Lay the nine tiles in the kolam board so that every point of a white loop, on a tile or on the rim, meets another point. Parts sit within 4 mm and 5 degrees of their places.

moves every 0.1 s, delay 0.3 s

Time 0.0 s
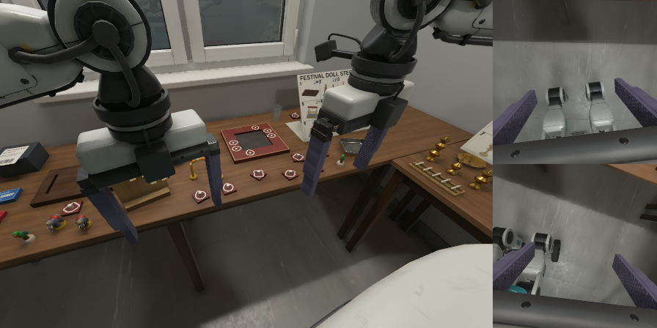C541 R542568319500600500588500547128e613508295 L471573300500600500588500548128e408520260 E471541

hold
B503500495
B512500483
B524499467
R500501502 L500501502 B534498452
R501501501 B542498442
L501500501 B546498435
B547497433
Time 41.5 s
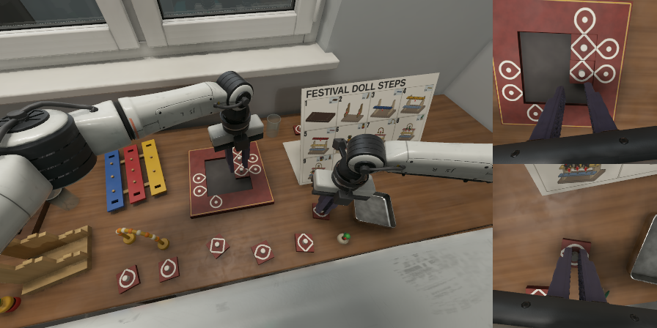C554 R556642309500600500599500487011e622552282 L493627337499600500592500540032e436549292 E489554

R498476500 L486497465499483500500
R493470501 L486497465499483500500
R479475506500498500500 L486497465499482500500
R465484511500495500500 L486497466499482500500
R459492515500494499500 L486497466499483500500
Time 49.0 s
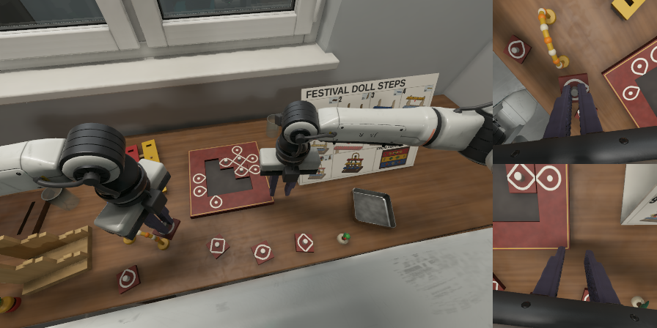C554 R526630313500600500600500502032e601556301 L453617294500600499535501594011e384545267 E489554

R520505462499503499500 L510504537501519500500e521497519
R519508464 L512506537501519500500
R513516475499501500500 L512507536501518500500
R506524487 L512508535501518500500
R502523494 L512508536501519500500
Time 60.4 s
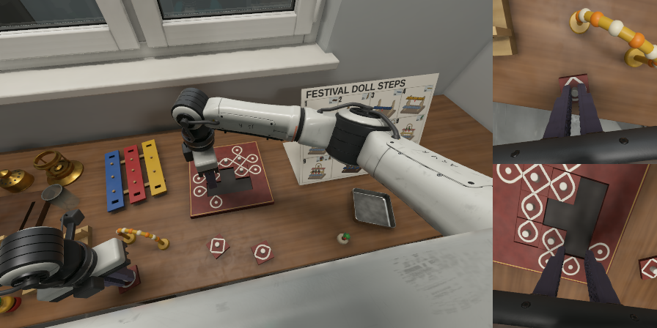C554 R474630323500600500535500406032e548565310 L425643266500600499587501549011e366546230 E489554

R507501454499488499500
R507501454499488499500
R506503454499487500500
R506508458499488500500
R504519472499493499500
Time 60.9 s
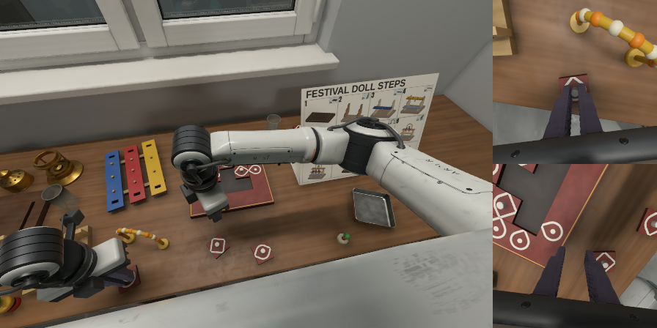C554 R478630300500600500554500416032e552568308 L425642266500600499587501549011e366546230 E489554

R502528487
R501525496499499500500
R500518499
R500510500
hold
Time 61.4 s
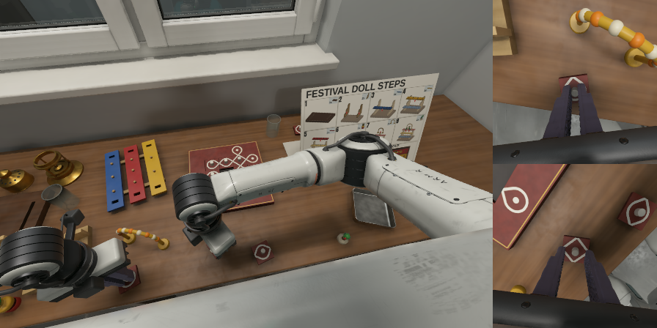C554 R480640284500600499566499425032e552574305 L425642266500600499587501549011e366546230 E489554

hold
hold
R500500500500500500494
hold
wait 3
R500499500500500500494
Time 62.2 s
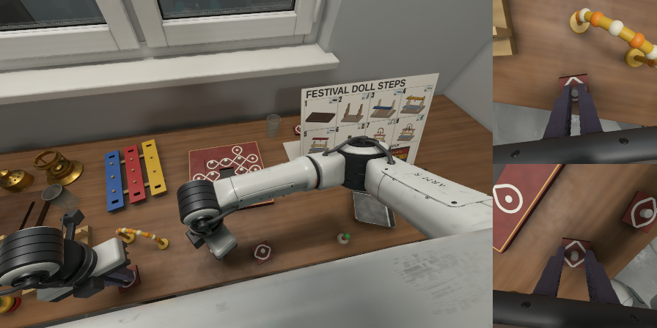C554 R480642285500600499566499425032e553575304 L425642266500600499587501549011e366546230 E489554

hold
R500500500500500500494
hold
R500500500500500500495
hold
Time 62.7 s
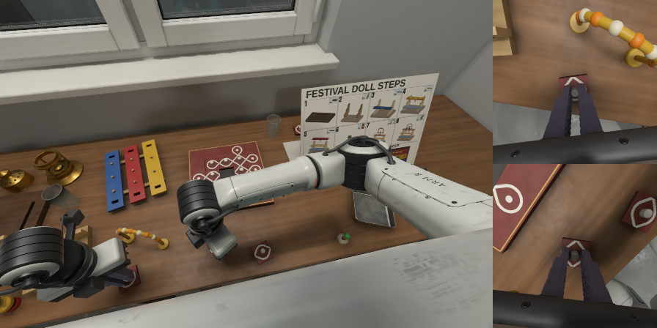C554 R480642284500600499566499425014e553575304 L425642266500600499587501549011e366546230 E489554

R500500500500500500497
hold
R500500500500500500497
R500500500500500500497
R500500500500500500497
R500500500500500500497
R500500500500500500497
R500500500500500500497
R500497500500500500497
R500491500500500500497
R499482501500502500497
R499475503500505500497e498494503
R498476512500508500504e499494504
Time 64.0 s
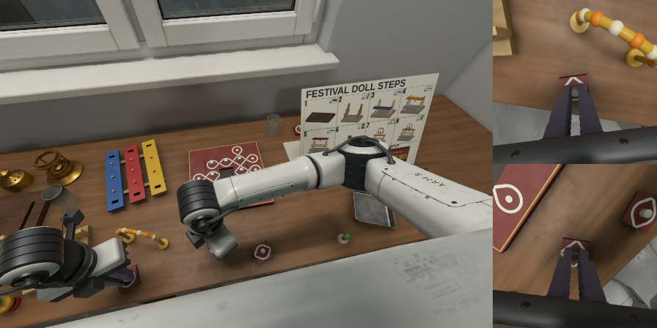C554 R480642284500600499566499425011e553575305 L425642266500600499587501549011e366546230 E489554

R496484527500512500500 Le500498502
R495492538500514500500
R495497542501515500500
R495499542501515500500
R495499542501514500500
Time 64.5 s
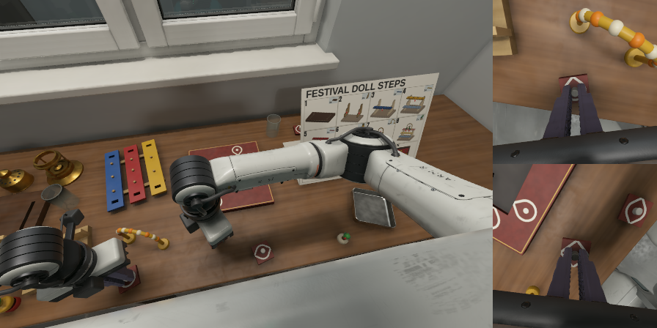C554 R479631291500600499556499417011e552571307 L425642266500600499587501549011e366546230 E489554

R495499542501514500500
R495500542501515500500
R495503538501512500500
R497510529501507501500
R498515518
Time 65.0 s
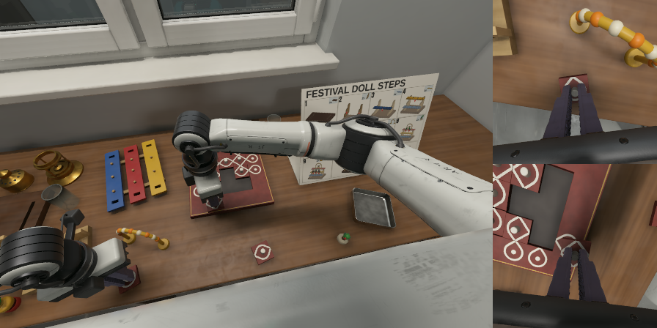C554 R476630314500600499531499405011e551567309 L425642266499600499587501549011e366546230 E489554

R499516507
R500511501
R500505500
hold
hold
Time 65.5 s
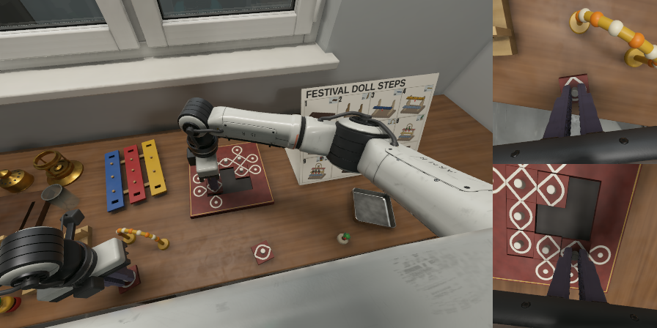C554 R475637327500600500519500402011e548567308 L425642266500600499587501549011e366546230 E489554

hold
R499501500
R499502500
R499504500
R499506500
R499506500
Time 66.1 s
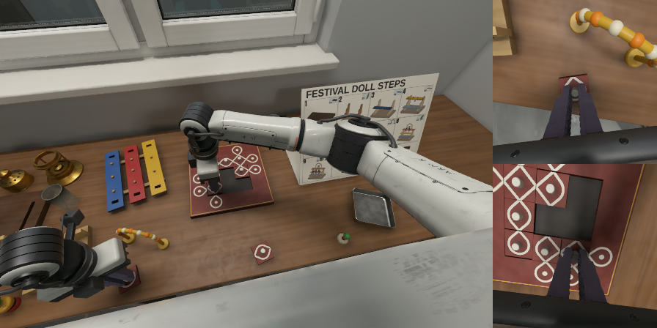C554 R474637327500600500519500402011e548567308 L425642266500600499587501549011e366546230 E489554

R498504500
hold
hold
R500500500500500500521
hold
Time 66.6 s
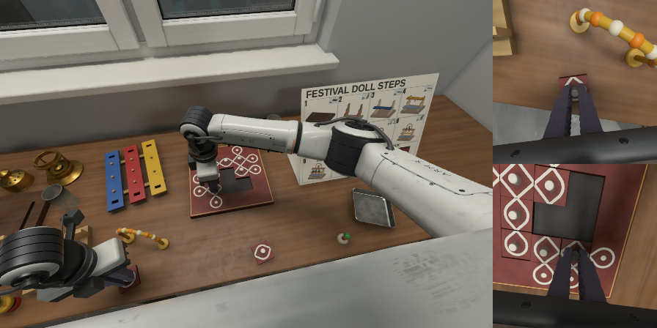C554 R474640327500600500519500402011e546568308 L425642266500600499587501549011e366546230 E489554

hold
hold
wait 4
R500494500
R500487499
R502479497e504496503
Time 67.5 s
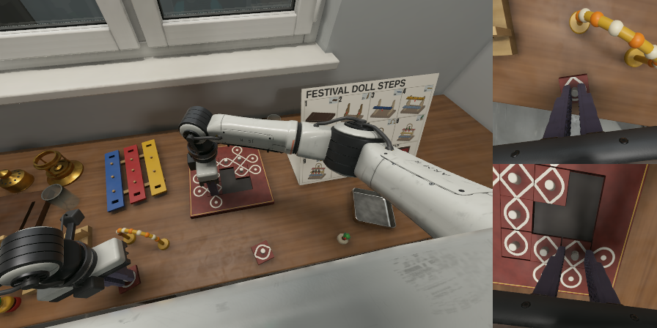C554 R474640327500600500519500402032e546568308 L425642266500600499587501549011e366546230 E489554

R506476493500499500500
R514483483500497500500
R522493472500496500500
R526499467500495499500
R526500466499495499500
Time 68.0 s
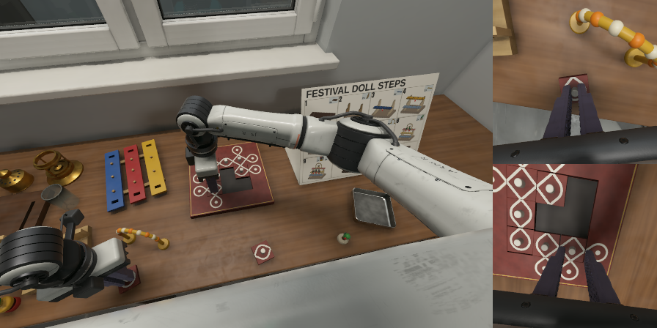C554 R475632326500600500519500402032e549566309 L425642266500600499587501549011e366546230 E489554

R526501466499495499500
R526502466499495499500
R526503466499495499500
R525502466499495500500
R526502466499496500500
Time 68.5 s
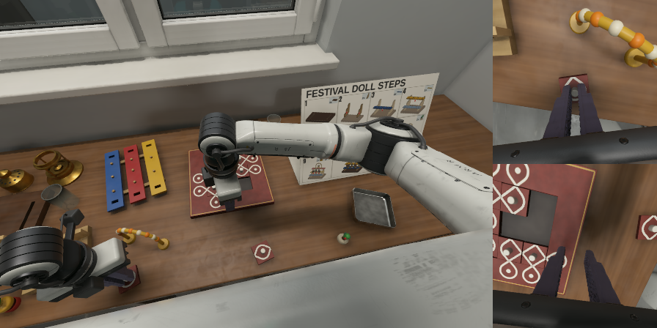C554 R488630309500600501528501404032e564569308 L425642266500600499587501549011e366546230 E489554

R526502466499496499500e520508491
R526504467499495499500
R524508470500496499500
R516517479500498499500
R508525490
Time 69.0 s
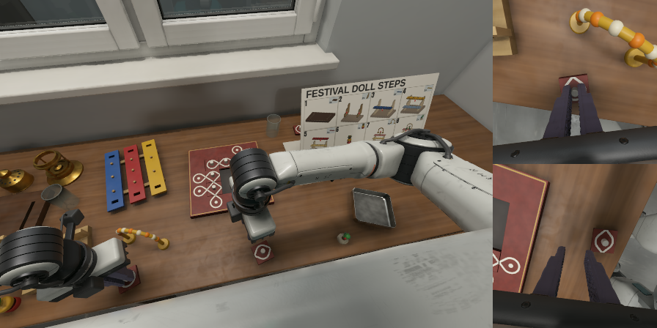C554 R504631288499600500538501407032e578573303 L425642266500600499587501549011e366546230 E489554

R503524497
R501517499
R500509500
hold
hold
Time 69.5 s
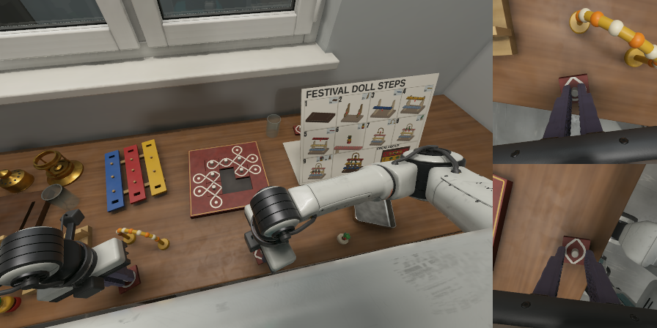C554 R510640280501600501540500408032e582577299 L425642266500600499587501549011e366546230 E489554

hold
R500499500500500500494
hold
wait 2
R500500500500500500494
hold
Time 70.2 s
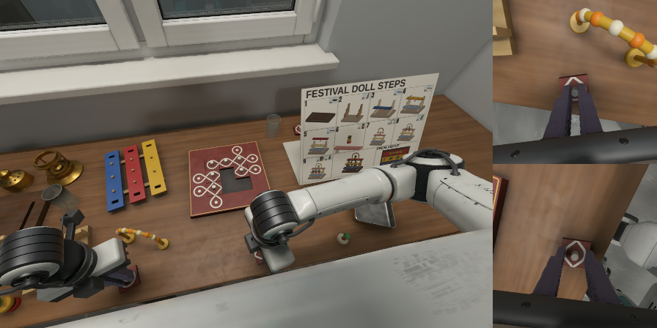C554 R510642280501600500540500408032e583578299 L425642266500600499587501549011e366546230 E489554

R500500500500500500494
hold
R500500500500500500495
hold
R500500500500500500497
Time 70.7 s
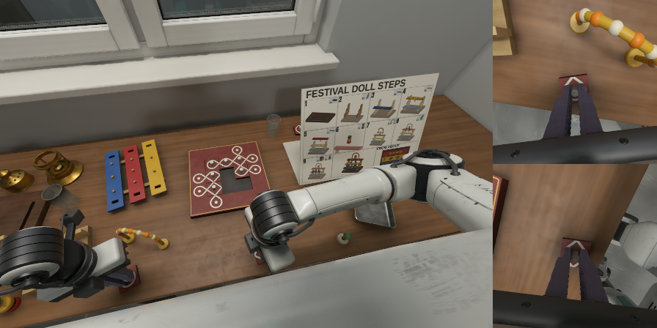C554 R510642280501600501540500408014e583578299 L425642266500600499587501549011e366546230 E489554

hold
R500500500500500500497
R500500500500500500497
R500500500500500500497
R500500500500500500497
R500500500500500500497
R500497500500500500497
R500490500500500500497
R499481502500500500497
R497474504500501500497
R493476514499502500497
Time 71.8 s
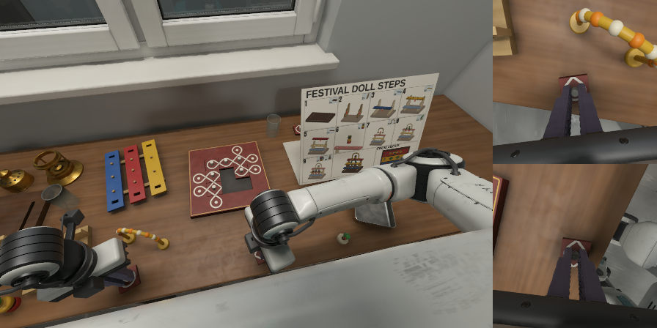C554 R510640280501600500540500408011e582577299 L425642266500600499587501549011e366546230 E489554

R488485528499503500504
R484492537500504500500
R482496540501505501500
R482498541501505501500
R481499542500505501500
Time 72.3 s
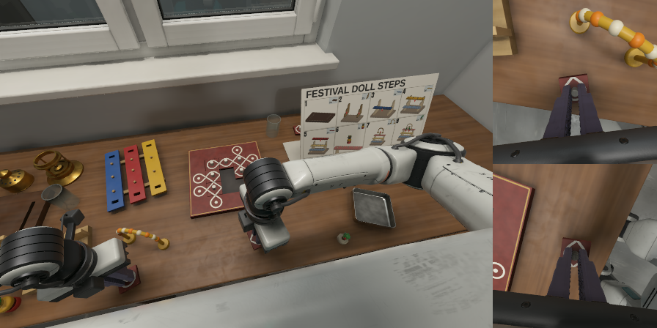C554 R505630291501600499536499407011e579572304 L425642266499600499587501549011e366546230 E489554

R481499542500505500500
R481499541501505500500
R481500541501505501500
R481500541501505501500
R482499542501505501500
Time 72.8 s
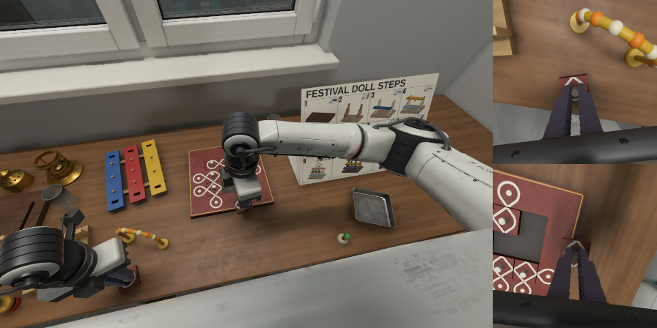C554 R495630314501600499527499404011e569567308 L425642266500600499587501549011e366546230 E489554

R482499542501504500500
R484503537501503500500
R487510529
R492515518
R497517508
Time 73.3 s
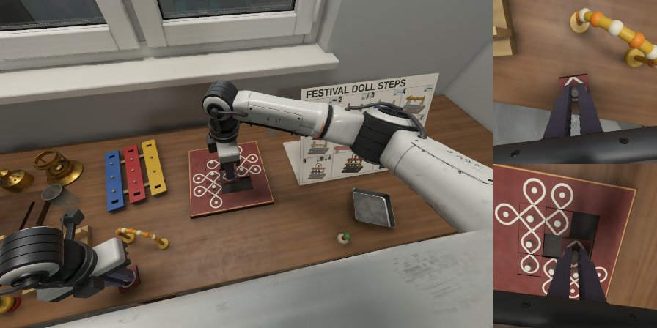C554 R486630335500600498519498402011e559564311 L425642266499600499587501549011e366546230 E489554

R500513501
R500506500
R500501500
hold
hold
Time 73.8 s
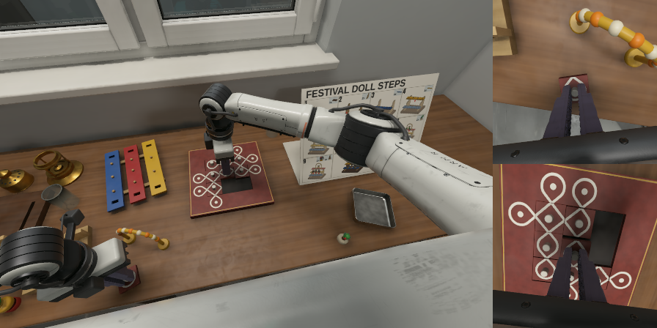C554 R483637341500600499518499402011e551564310 L425642266500600499587501549011e366546230 E489554

R502502500
R502503499
R501502499
hold
hold
R500503501
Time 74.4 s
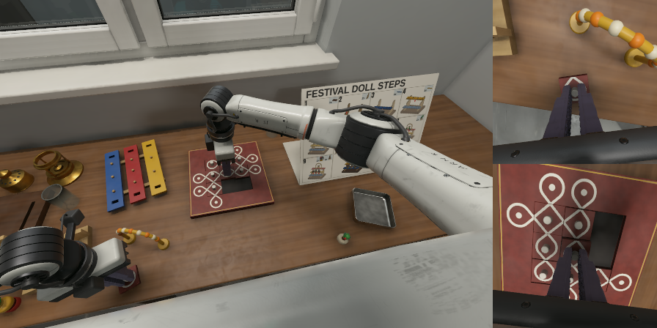C554 R484638341500600499518499402011e552565310 L425642266500600499587501549011e366546230 E489554

R500506501
R500507502
R500505502
hold
hold
R500502501500500500521
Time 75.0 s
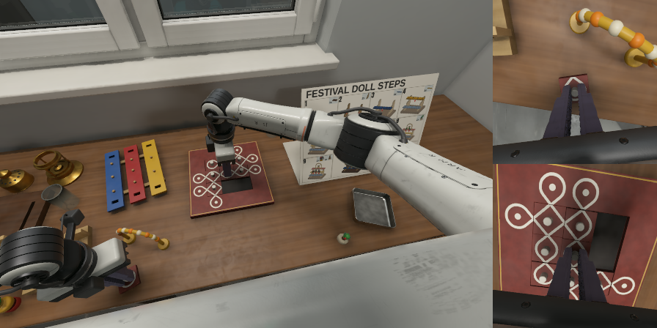C554 R484640342500600499518499402011e551565310 L425642266500600499587501549011e366546230 E489554

hold
hold
hold
hold
hold
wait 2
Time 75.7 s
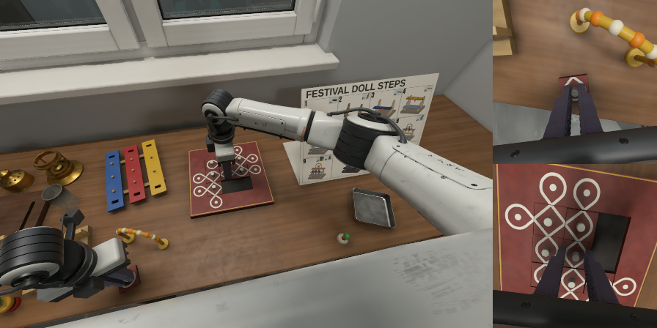C554 R484641342500600499518499402032e551566309 L425642265500600499587501549011e366546230 E489554

R500492500
R500484500
R503474499
R507468497e512492504 L500499500
R519471491 L500494500
R532477485 L501487500
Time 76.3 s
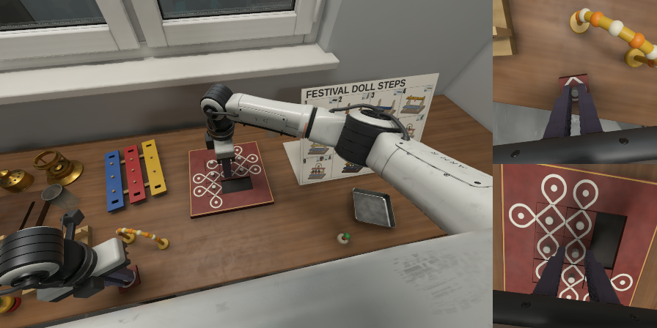C554 R484634342500600499518499402032e553563311 L425642266500600499587501549011e366546230 E489554

R540482481 L508482502
R542486479 L517480505
R543488479 L528485509
R544489479 L537491511500498500500
R545489479 L541495512500493500500
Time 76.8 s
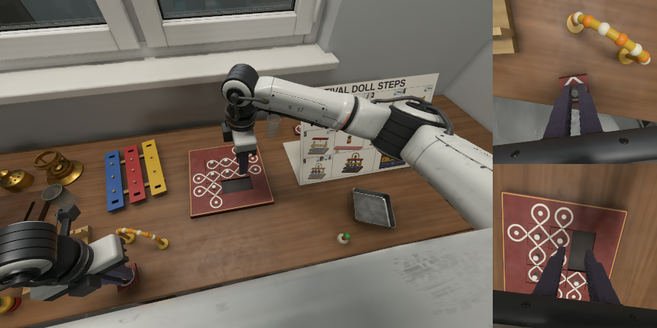C554 R499622335499600500518500402032e568561311 L428636266500600499587501549011e365544230 E489554

R544489479 L542497512500487500500e525512549
R543488479 L542497512501484500500
R544488478 L542496513501482499500
R543488478 L541496515500482499500
R543488479 L539497518500482499500
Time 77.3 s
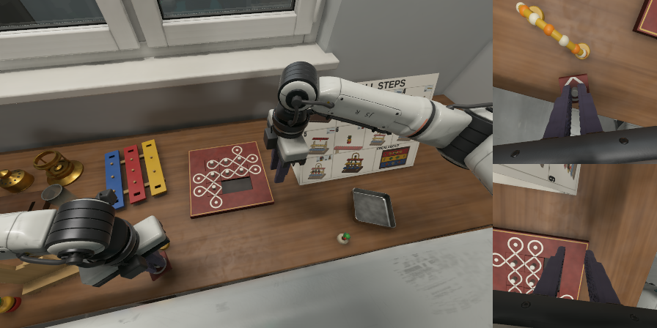C554 R522615323499600500518500402032e593559305 L449632272499600499579501561011e375550254 E489554

R543488479 L534498525500482500500
R542488478 L528498531501482500500
R538489480 L525498534501482499500
R533491484 L522498537501482499500
R525494488 L521498538500482500500
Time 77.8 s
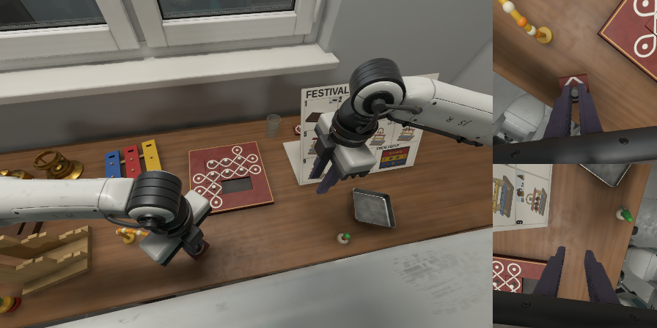C554 R548607310499600500518500402032e619549286 L471631285499600499551501586011e397557275 E489554

R517496492 L521498539501483500500
R509498496 L521498539501483500500
L520498539501482500500
R500500500 L521498539501482499500
L522498539502483499500
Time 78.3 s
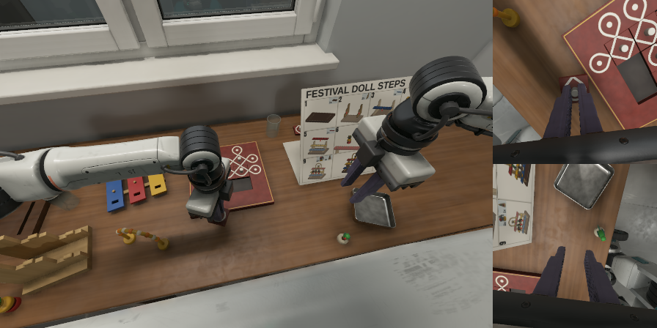C554 R560604304500600500518500402032e629542273 L483630306499600498519502598011e412558284 E489554

L522499539502483500500
L520501537501483500500
L516509530501489500500
L510516521502495500500
L504518510
